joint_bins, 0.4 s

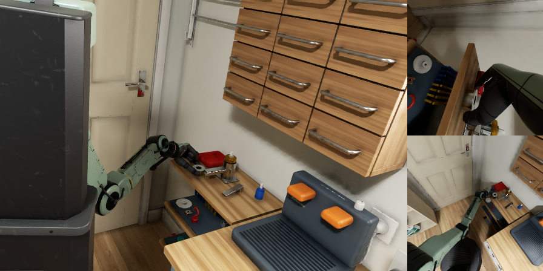R joints 32 22 82 -28 -46 -36, 629 -471 25, -9 -81 -58, 99 -13 2, 48, tips 19 10 148, 19 101 150, 8 53 81, -13 49 72. Torso joints 553. Base. Camera -593 -187 701, 90 -21 -38, -16 -97 16

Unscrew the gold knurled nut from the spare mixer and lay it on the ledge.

125 144 130 109 98 145 137 128 123 128 128 133 128 128 127 132 128 128 132 128 128 128 128
